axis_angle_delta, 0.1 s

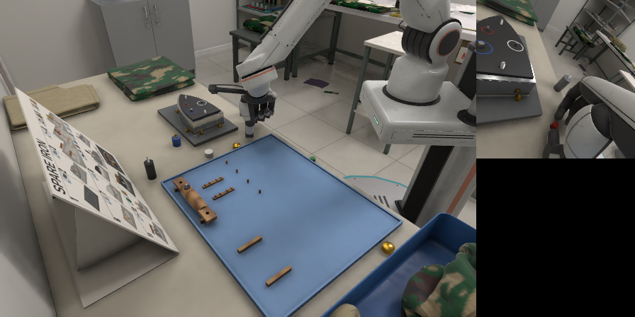R 575 105 1, 0 0 -100, 0 -100 0, 9, tips 25 45 155, 25 89 157, 9 62 106, -14 57 94, -31 55 84. Base. Camera 537 955 551, 7 -79 -61, -100 -8 -2

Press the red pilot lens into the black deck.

position: 0.0 0.0 0.0; gripper: 0.4; thumb: 0.0 0.5 0.0; index: 0.0 -0.5 0.0; middle: 0.0 0.0 0.0; ring: 0.0 0.0 -0.1; little: 0.1 0.0 0.0
base: 0.0 0.0 0.0
